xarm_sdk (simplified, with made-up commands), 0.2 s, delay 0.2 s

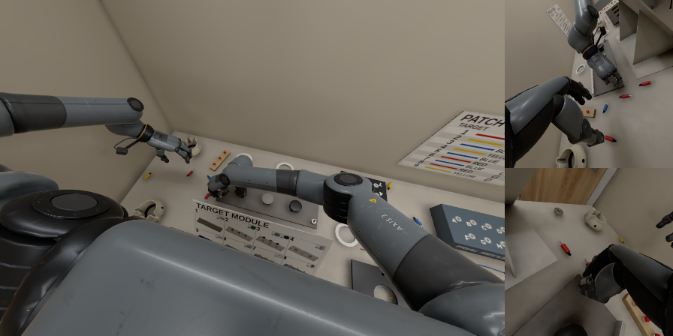R 373 252 49, 0 0 -100, -33 94 0, 11, tips 17 33 123, 25 62 124, 6 59 124, -14 43 56. L 410 433 193, 0 0 -100, -36 93 0, 70, tips 17 -4 124, 27 -90 125, 6 -90 125, -13 -40 66. Base. Head 17 57. Camera 117 21 754, 52 16 -84, 29 -96 0
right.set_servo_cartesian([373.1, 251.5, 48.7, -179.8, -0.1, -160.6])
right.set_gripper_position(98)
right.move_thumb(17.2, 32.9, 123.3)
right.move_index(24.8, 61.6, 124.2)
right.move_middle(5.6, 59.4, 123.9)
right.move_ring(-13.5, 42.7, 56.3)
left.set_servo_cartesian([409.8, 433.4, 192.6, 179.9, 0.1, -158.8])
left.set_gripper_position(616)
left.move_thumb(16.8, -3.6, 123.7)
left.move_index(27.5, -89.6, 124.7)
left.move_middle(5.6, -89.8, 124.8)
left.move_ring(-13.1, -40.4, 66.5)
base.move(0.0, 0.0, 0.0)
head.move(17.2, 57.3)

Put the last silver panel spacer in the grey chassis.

right.set_servo_cartesian([373.0, 252.0, 39.9, -179.9, 0.0, -160.7])
right.set_gripper_position(0)
right.move_thumb(18.2, 45.3, 119.7)
right.move_index(23.9, 54.4, 122.0)
right.move_middle(5.6, 54.2, 121.3)
right.move_ring(-13.3, 42.8, 56.3)
left.set_servo_cartesian([410.0, 433.4, 192.7, 179.9, 0.1, -158.8])
left.move_thumb(16.8, -3.5, 123.8)
left.move_index(27.4, -89.7, 124.6)
left.move_middle(5.6, -90.0, 124.8)
left.move_ring(-13.2, -40.4, 66.6)
